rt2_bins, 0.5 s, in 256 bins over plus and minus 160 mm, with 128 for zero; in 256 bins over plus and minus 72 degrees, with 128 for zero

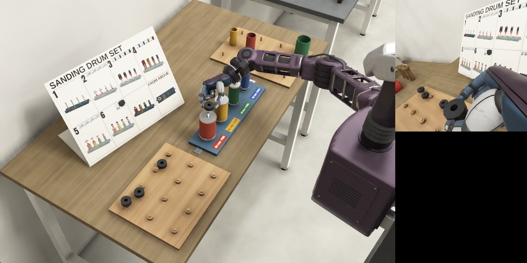R 562 -75 147, -44 75 -50, 86 52 3, 16, tips 12 19 104, 14 57 106, 5 38 53, -9 36 47, -18 35 43. Base. Camera -70 662 1107, 45 -49 -74, -74 -67 0

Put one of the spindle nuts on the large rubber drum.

0 128 129 121 127 132 128 251 127 119 130 127 135 131 128 128 128 128 128 128 128 128 128 128 128 128
